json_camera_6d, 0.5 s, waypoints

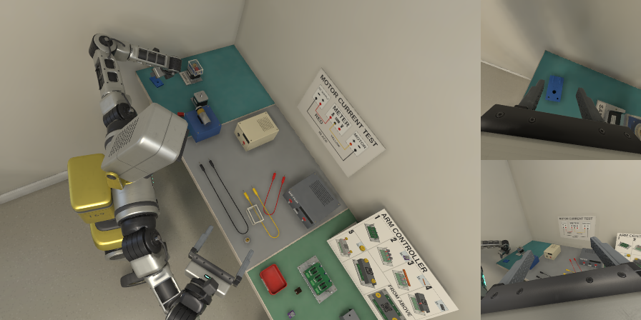R -29 214 803, 48 -69 55, 86 48 -15, 110. L -395 -430 1513, -53 -10 84, 75 -51 42, 62. Base. Camera 2164, 22 -44 -87
{"right": {"position": [-0.029, 0.214, 0.803], "rotation": [0.157, -0.544, -0.824, 0.863, 0.481, -0.153], "gripper": 0.110}, "left": {"position": [-0.395, -0.430, 1.513], "rotation": [-0.387, -0.854, -0.348, 0.753, -0.511, 0.415], "gripper": 0.062}, "base": [0.000, 0.000, 0.000]}

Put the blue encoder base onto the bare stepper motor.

{"right": {"position": [-0.029, 0.214, 0.803], "rotation": [0.158, -0.544, -0.824, 0.863, 0.481, -0.153], "gripper": 0.110}, "left": {"position": [-0.413, -0.412, 1.523], "rotation": [-0.367, -0.847, -0.385, 0.731, -0.518, 0.443], "gripper": 0.062}, "base": [0.000, 0.000, 0.000]}
